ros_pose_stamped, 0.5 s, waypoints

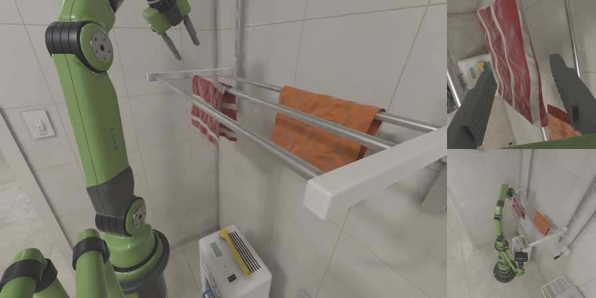R 264 250 1399, 52 31 -80, 84 0 55, 60. Camera 43 -399 1416, 42 78 -46, 88 -47 0
pose: {position: {x: 0.2644, y: 0.2498, z: 1.3989}, orientation: {x: 0.639, y: 0.701, z: 0.304, w: 0.094}}
gripper: {position: 0.0595}

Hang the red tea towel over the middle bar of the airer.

finished: true
